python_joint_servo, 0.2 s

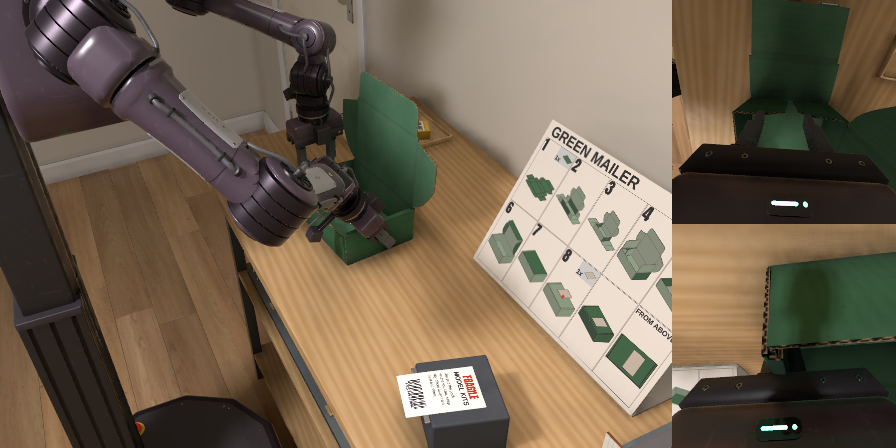R joints 39 33 -84 83 -12 -47 89, 520 -95 25, 56 6 -83, -11 99 0, 9. L joints 58 29 -83 78 -75 -25 51, 466 132 84, -1 0 -100, 99 13 -1, 55. Torso joints 929. Base. Camera 68 -1074 860, 27 76 -59, 92 -38 -6
right.servo_j([0.674, 0.576, -1.470, 1.456, -0.207, -0.817, 1.550])
right.gripper.move(0.009)
left.servo_j([1.015, 0.511, -1.448, 1.369, -1.312, -0.429, 0.898])
left.gripper.move(0.055)
torso.move(0.929)
base.move(0.000, 0.000, 0.000)

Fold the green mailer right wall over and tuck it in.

right.servo_j([0.677, 0.565, -1.510, 1.420, -0.135, -0.791, 1.525])
right.gripper.move(0.000)
left.servo_j([1.097, 0.558, -1.514, 1.444, -1.312, -0.369, 1.025])
left.gripper.move(0.014)
torso.move(0.927)
base.move(0.000, 0.000, -0.001)
